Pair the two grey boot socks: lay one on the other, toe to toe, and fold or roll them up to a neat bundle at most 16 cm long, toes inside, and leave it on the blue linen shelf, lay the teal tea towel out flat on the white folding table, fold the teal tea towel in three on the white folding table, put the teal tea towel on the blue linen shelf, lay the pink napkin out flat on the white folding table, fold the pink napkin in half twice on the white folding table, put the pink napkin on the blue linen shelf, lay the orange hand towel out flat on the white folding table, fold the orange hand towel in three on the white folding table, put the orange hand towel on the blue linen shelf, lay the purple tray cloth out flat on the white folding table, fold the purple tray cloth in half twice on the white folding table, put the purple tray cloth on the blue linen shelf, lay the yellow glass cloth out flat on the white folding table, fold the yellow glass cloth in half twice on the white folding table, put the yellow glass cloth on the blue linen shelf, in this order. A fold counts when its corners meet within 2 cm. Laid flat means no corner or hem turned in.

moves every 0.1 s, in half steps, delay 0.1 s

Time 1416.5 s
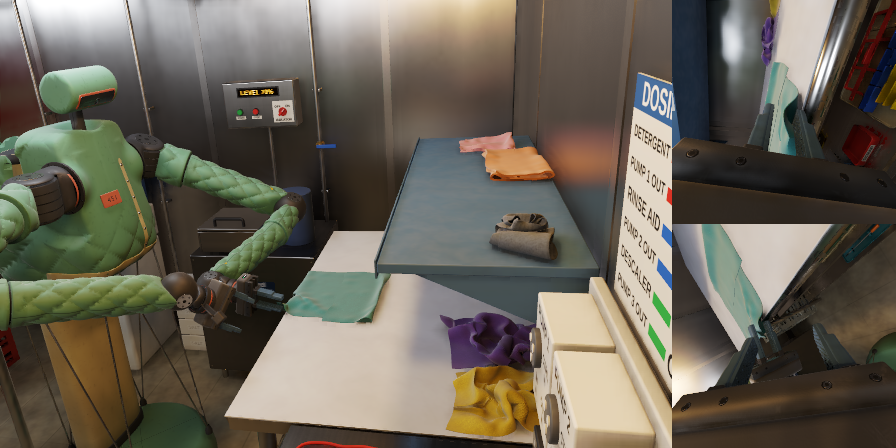C520 R428668563554564554455577454070e294596471 L448676591594518469483598505030e445648722

L498496506500518500500
L498498506500520500500
L499496504500522500500e510474532
L502496504500520500503
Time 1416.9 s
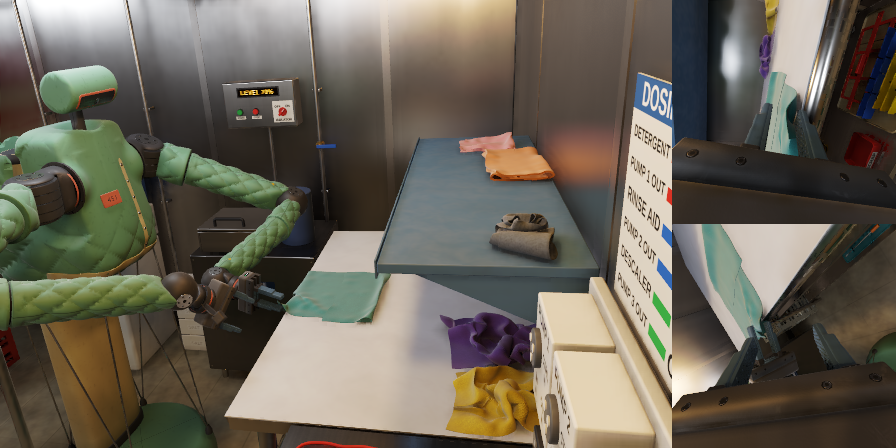C520 R428668563554564554455577454070e294596471 L448676591589518457484598508030e447644729

L500496503500520500503
L502494504500520500496
L502492504499520502500
L503494505499520502494e506472534
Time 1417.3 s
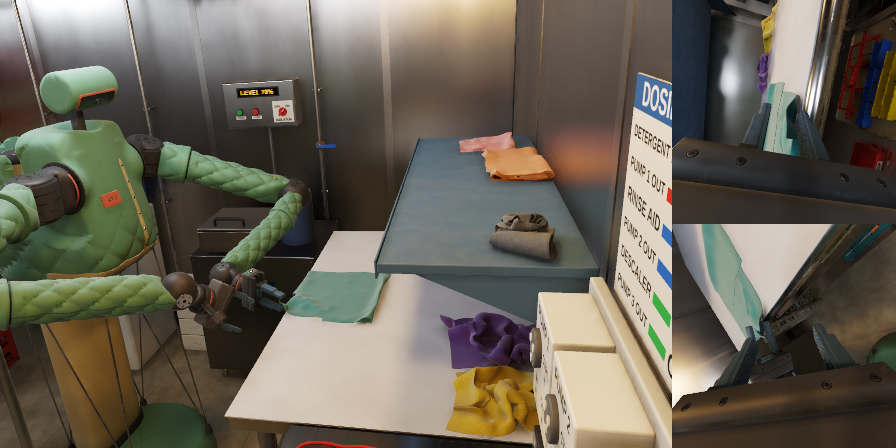C520 R428668563554564554455577454070e294596471 L448676591581518445485598510033e448639736

L502496504498520499500
L503496503498518499500
L502496501500514500500
L500496503500510500500
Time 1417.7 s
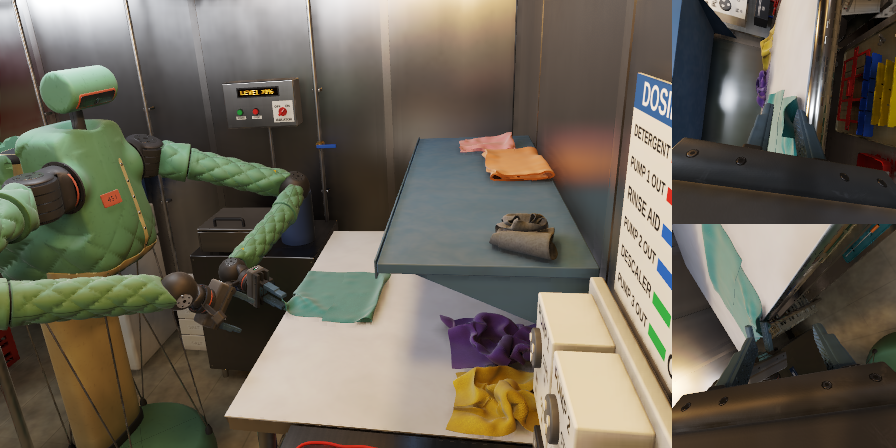C520 R428668563554564554455577454070e294596471 L449675592573517434487599511027e449634743

hold
hold
hold
L496498502500498500500
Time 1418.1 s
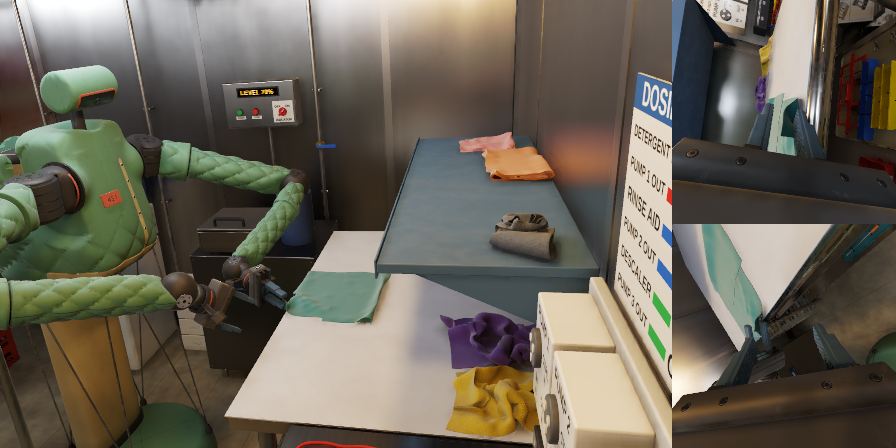C520 R428668563554564554455577454070e294596471 L449675592570517431487598512027e449633746

L494498500500494500500
L493500499500490500500
L488500498500488497504
L486500498500484497500e498520462
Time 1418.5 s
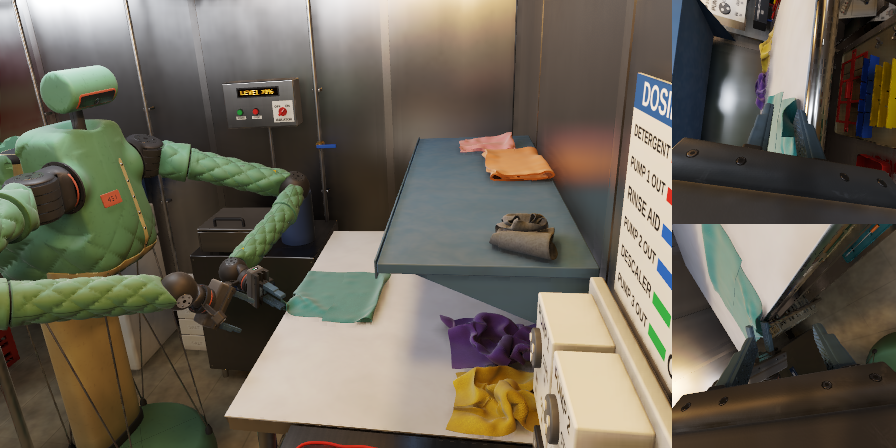C520 R428668563554564554455577454070e294596471 L448676591573517434487598511027e449635743

L484500497498482499500
L484502500498482499500
L485504503498484499497
L483502504498484499500
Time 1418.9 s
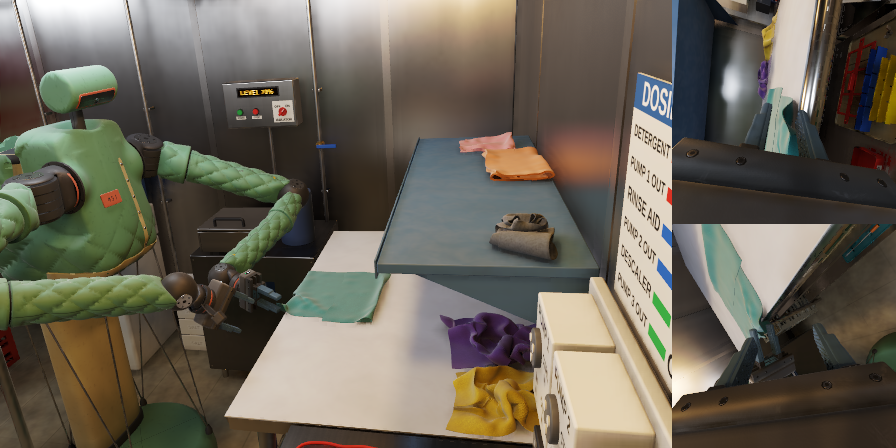C520 R428668563554564554455577454070e294595471 L445677591581516444487599509031e448640736

L480504504500484497500
L479506506500484497500e493526462
L478506507498484496500
L476508506498484496500
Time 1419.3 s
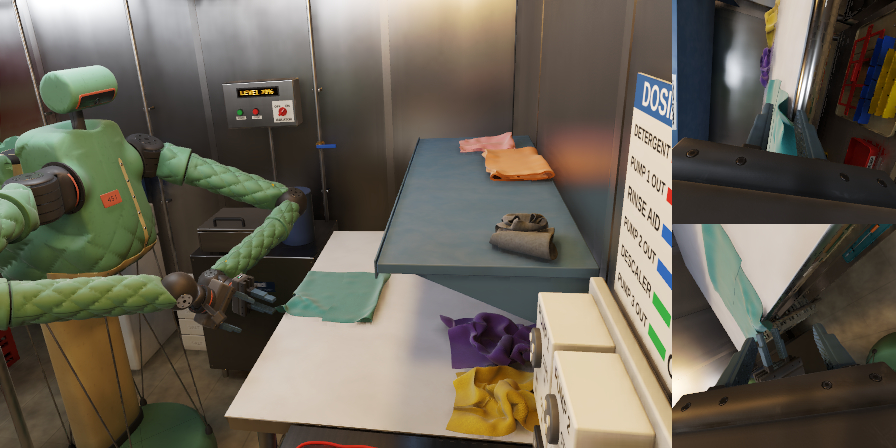C520 R428668563554564554455576454070e294596471 L441678591587514454487599507028e446646730

L478508507498486496496
L481510507497488497500
L485512505497488497492
L490514505498490496500
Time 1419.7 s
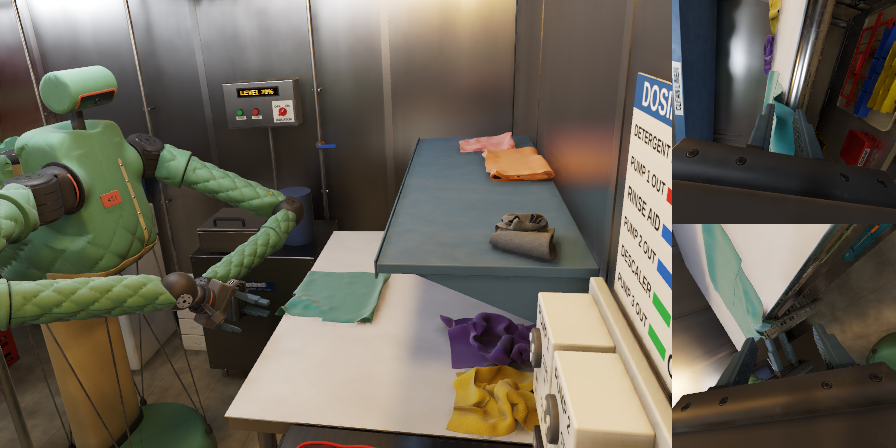C520 R428668563554564554455577454070e294596471 L437681592592512462489599504020e443652724

L495516503498492496491
L496520505498494496500e492514485
L496522505500494497496
L498520506500494497500
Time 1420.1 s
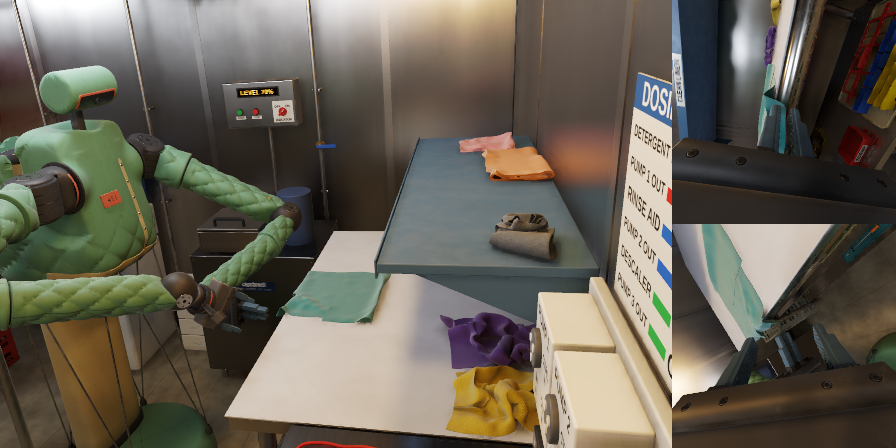C520 R428668563554564554455577454070e294596471 L436685593594509467492600503003e441656721

L496520507498496499495
L498514506498498499500
L499510504
hold
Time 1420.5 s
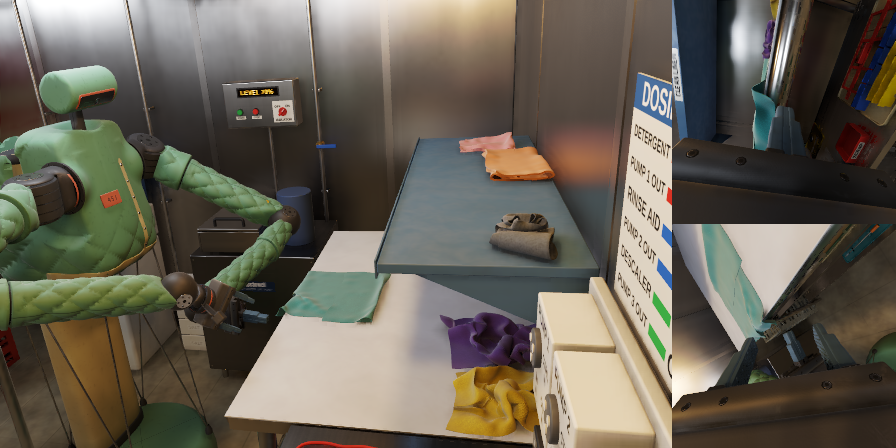C520 R428668563554564554455577454070e294596471 L436689593595507470493600502000e439659720

hold
hold
R501496508499498502497
R504494511496498505489 L502498501
R510490516494496508500 L504498501500498500500
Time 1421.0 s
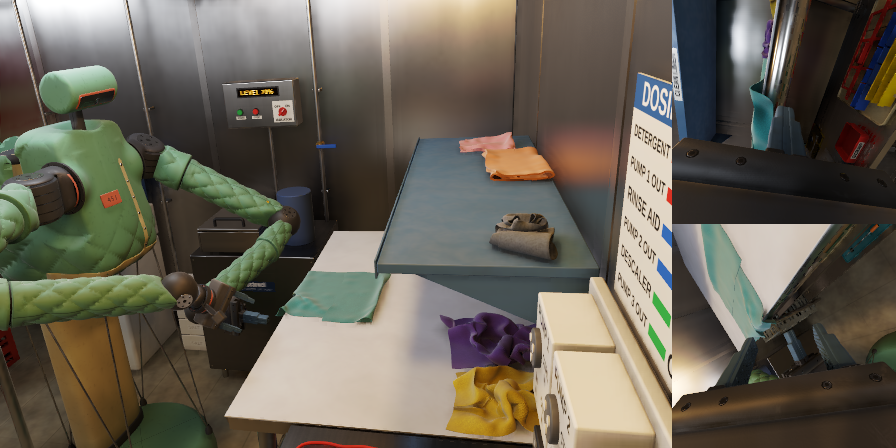C520 R428668563553565554455576454070e295596471 L436690593595507470493600502000e439660720

R516486521488492511490 L504496501
R520484525486488514500 L503496500
R522482529484488515490 L506496500
R521486531481488516500 L508496499498500499500e504494493
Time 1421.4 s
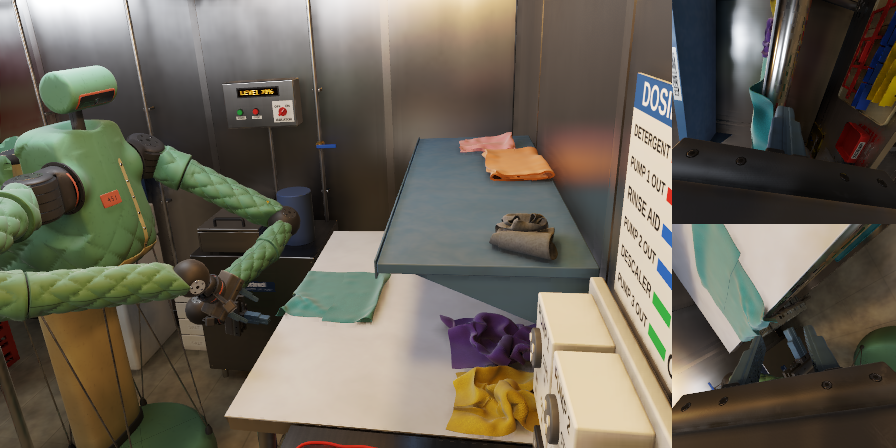C520 R432666567545573552452569445049e304593472 L437690593595508471493600502000e439660720

R518486531481486516492 L507496501
R518488531480486517500 L506498500
R519490530481486516496 L504500501
R518494528483486514500 L507498501
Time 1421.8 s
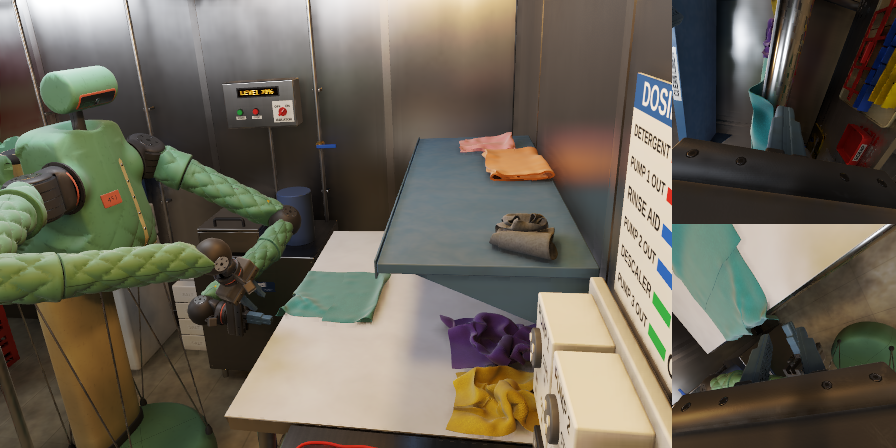C520 R436664573531584545451555432031e320589475 L439690593595507471493600502000e440659719

R518498526481488513496 L507498501
R516502527481488513500 L507496501
R519508530480486514496 L507496501
R521512531480486514500e591482544 L508496499
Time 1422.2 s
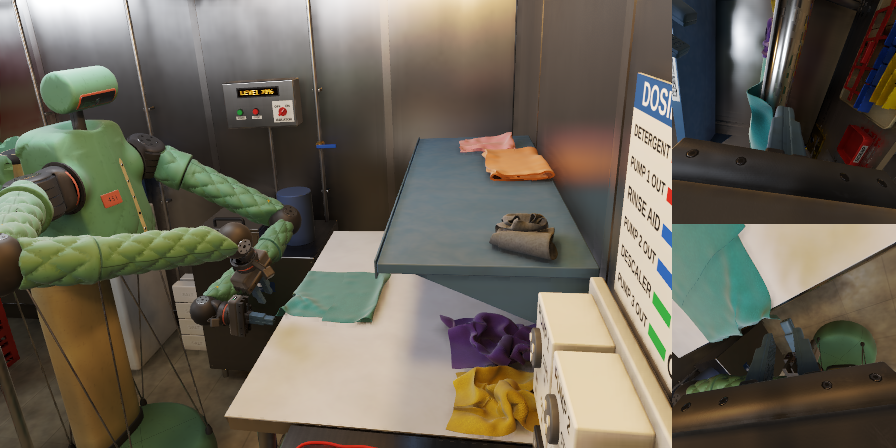C520 R440664579518592536453540421023e336584480 L441690592595507471493600502000e440659720

R521516534480484514497 L508496499e501496496
R519518530478484513500 L510496501
R519518527478486513500 L511494499
R515522523478486513500 L508498499
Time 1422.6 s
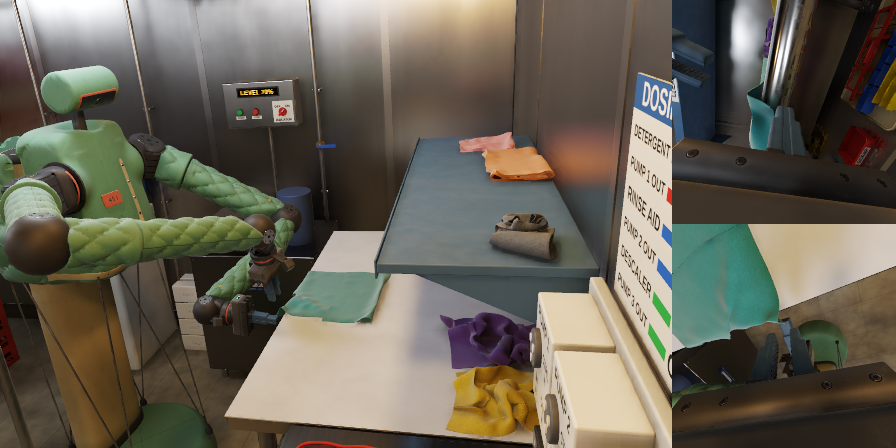C520 R446668585504597522460522411016e354579490 L443690592596507471493600502000e440657720

R514518520481486510496 L508496499
R513516519482488509500 L506496500
R510514516486490507500 L506496500
R508510512490494505500 L504496498
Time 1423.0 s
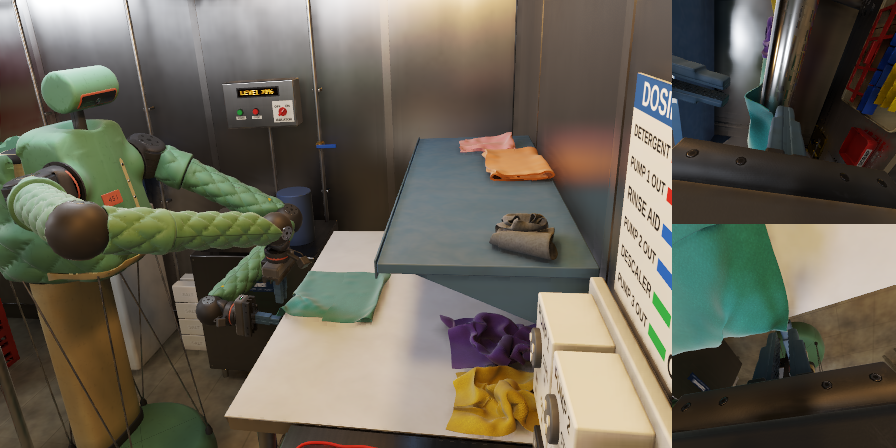C520 R449673589494599508468506406012e368577499 L445690591595507471493600502000e440657720

R504506511493496502500
R500502506
hold
L499498502
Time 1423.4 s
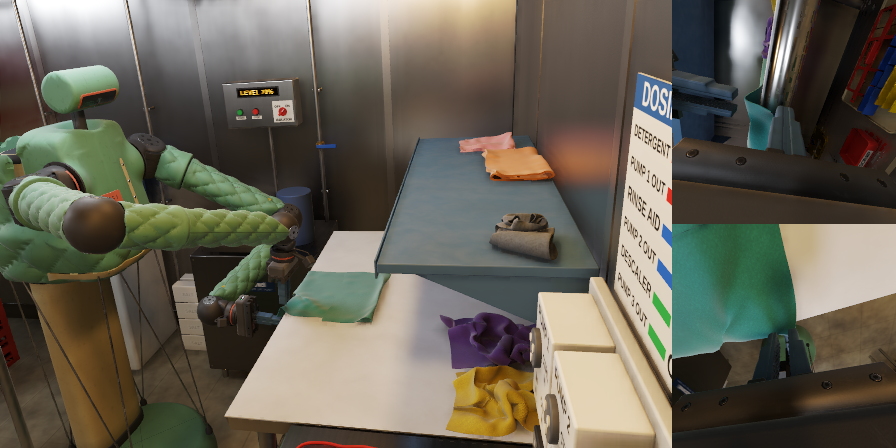C520 R450675591492600503471500404012e372577503 L446690591595507471493600502000e441657719

hold
R500496503500500500503
R502498504 L500496503
R502498504500500500493 L502494501
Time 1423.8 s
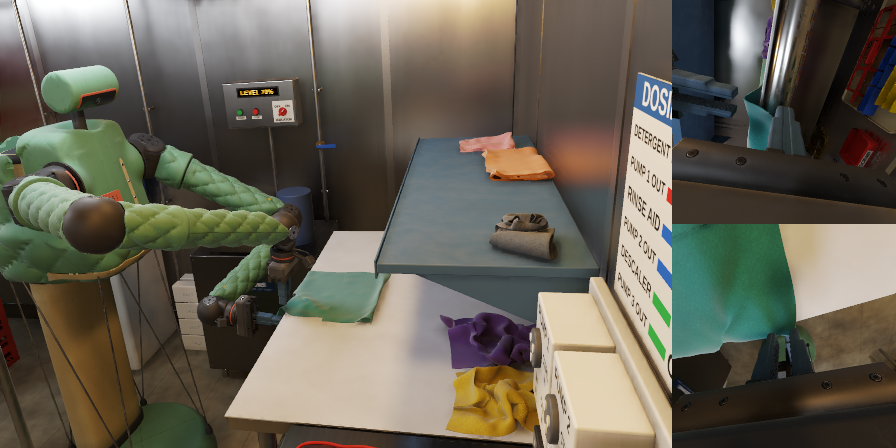C520 R450675591492600503471500404015e372577503 L446690591595507471493600502000e440657720

R503500503 L502492501
R506500502 L500490500
R506502502499500502500 L502490501
R503502503
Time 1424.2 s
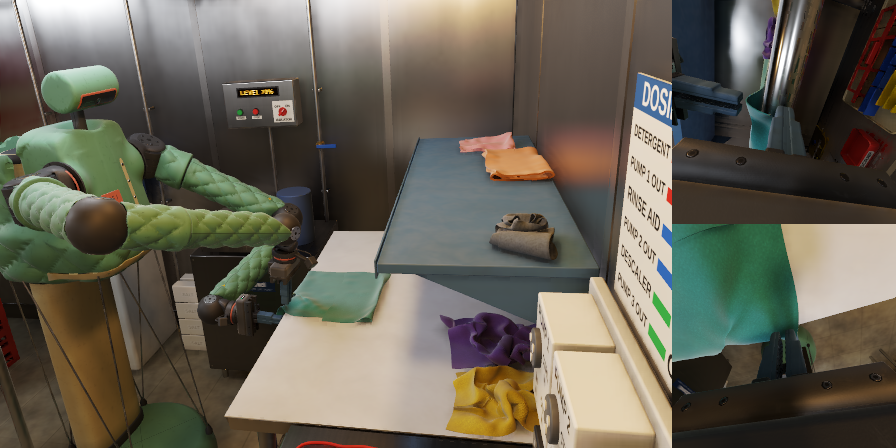C520 R452676591492600503471500404006e373577503 L447689590595507471493600502000e441657720

R499502502 L499494504
R497502500
R497504503500500500504 L497494503
R497504503500500500504 L495494503
